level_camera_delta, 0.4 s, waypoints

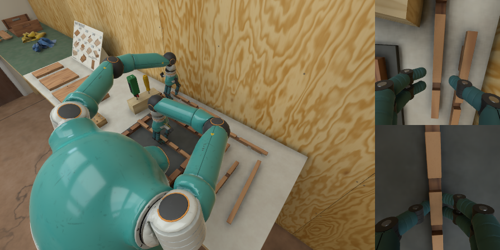R -148 757 617, 0 100 0, -64 0 -77, 12, tips 0 -17 145, 12 12 146, -12 12 146. L -111 731 938, 0 100 0, 64 0 76, 34, tips 0 26 146, 12 -25 147, -12 -25 147. Base. Camera 794, -2 73 68, 100 3 0

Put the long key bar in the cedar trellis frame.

R500503499500500500488t500525488i500480491m500481491 L500500500500500500501t500500500i500500500m500500500 B500500500
